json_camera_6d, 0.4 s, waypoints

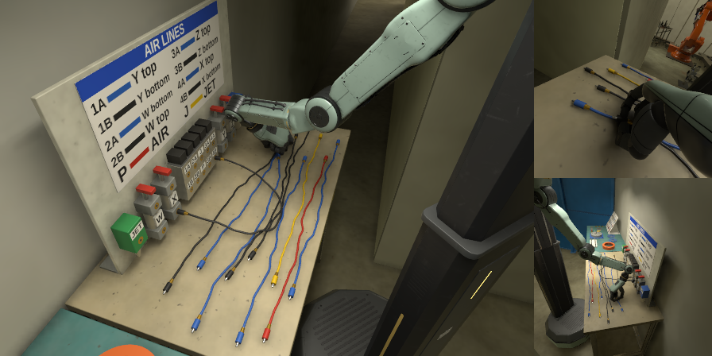R 37 -113 1296, 3 49 87, 98 14 -11, 0, tips 21 45 127, 29 70 128, 8 53 83, -14 48 74. Base. Camera 762, 0 -76 -66
{"arm": {"position": [0.037, -0.113, 1.296], "rotation": [0.176, -0.863, 0.474, 0.984, 0.139, -0.112], "gripper": 0.000, "thumb": [0.021, 0.045, 0.127], "index": [0.029, 0.070, 0.128], "middle": [0.008, 0.053, 0.083], "ring": [-0.014, 0.048, 0.074]}, "base": [0.000, 0.000, 0.000]}

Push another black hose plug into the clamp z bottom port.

{"arm": {"position": [0.037, -0.112, 1.298], "rotation": [0.176, -0.865, 0.471, 0.984, 0.140, -0.112], "gripper": 0.000, "thumb": [0.025, 0.065, 0.116], "index": [0.028, 0.053, 0.119], "middle": [0.008, 0.053, 0.078], "ring": [-0.014, 0.049, 0.070]}, "base": [0.000, 0.000, 0.000]}
